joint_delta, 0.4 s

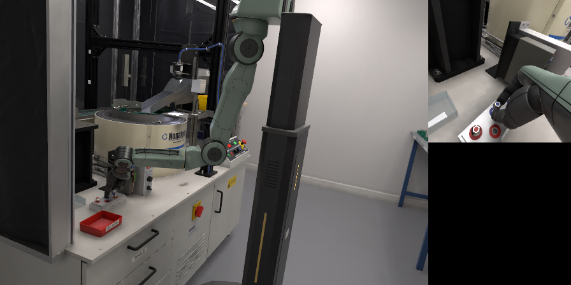R joints -34 6 83 -40 -79 111, 569 165 56, 32 15 -94, 42 -91 0, 0, tips 19 44 149, 22 67 151, 8 53 80, -13 51 71. Torso joints 675. Base. Camera -388 1190 638, 41 -88 -23, -89 -44 10

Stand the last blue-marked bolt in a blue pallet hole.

R500501493499504504500t501503499i500497499m500500499r500500500 B500500500
